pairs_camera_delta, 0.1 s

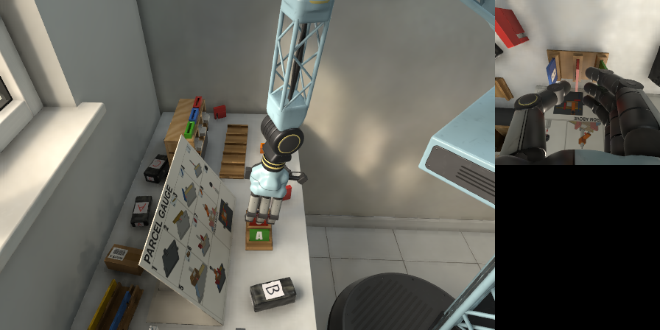R 34 128 969, -17 73 66, -1 67 -74, 24, tips 0 -25 176, 30 22 178, 0 22 178, -30 22 178. Base. Camera 840, 0 -74 -67

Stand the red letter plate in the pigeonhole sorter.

position x=+1 y=+8 z=+10 rotation rx=+0.1 ry=-0.1 rz=+0.1 grip=+1 thumb thumb_x=+0 thumb_y=+0 thumb_z=+0 index index_x=+0 index_y=+0 index_z=+0 middle middle_x=+0 middle_y=+0 middle_z=+0 ring ring_x=+0 ring_y=+0 ring_z=+0 | base forward=+0 left=+0 turn_left=+0.0
